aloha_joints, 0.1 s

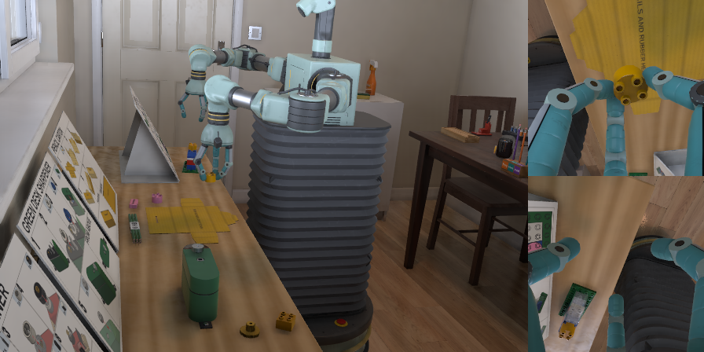R joints 97 77 -92 119 -127 114 17, 385 -409 153, 2 -4 -100, -98 21 -2, 76, tips 0 -46 147, 39 23 146, -40 23 147. L joints 86 62 -85 119 -128 112 41, 420 314 127, 1 1 -100, 93 37 1, 19, tips 0 37 147, 7 -4 146, -6 -4 146. Torso joints 254. Base. Camera 686 1840 598, -25 -92 -29, -97 24 7
[1.508, 1.091, -1.488, 2.076, -2.242, 1.962, 0.717, 0.13, 0.000, 0.037, 0.147, 0.007, -0.004, 0.146, -0.006, -0.004, 0.146, 1.687, 1.339, -1.614, 2.079, -2.212, 1.994, 0.289, 0.53, 0.000, -0.046, 0.147, 0.039, 0.023, 0.146, -0.040, 0.023, 0.147, 0.254, 0.000, 0.000, 0.000]

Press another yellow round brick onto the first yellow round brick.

[1.499, 0.945, -1.466, 2.143, -2.255, 1.986, 0.845, 0.03, 0.000, 0.019, 0.142, -0.001, 0.007, 0.139, 0.001, 0.009, 0.139, 1.687, 1.340, -1.614, 2.080, -2.212, 1.993, 0.289, 0.54, 0.000, -0.047, 0.146, 0.039, 0.023, 0.146, -0.039, 0.023, 0.147, 0.254, 0.000, 0.000, 0.000]
